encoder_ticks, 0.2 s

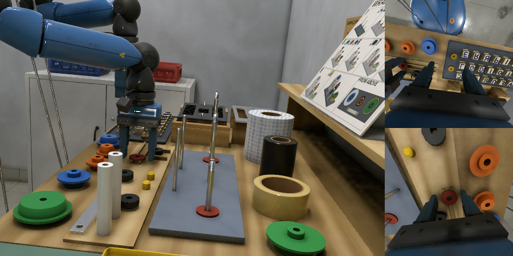R joints -32 -2 84 0 -82 -57, 361 -40 26, 0 0 -100, -100 1 0, 56. L joints -20 -24 123 0 -99 20, 277 146 142, 1 0 -100, 0 100 0, 68. Torso joints 832. Base. Camera 525 -860 303, -5 97 -24, 99 7 8
1684,2024,3001,2048,1116,1394,56,1824,1778,3451,2046,917,2270,68,832,0,0,2048

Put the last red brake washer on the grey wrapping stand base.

1684,2025,2997,2048,1118,1394,56,1824,1778,3451,2046,917,2270,68,832,0,0,2048
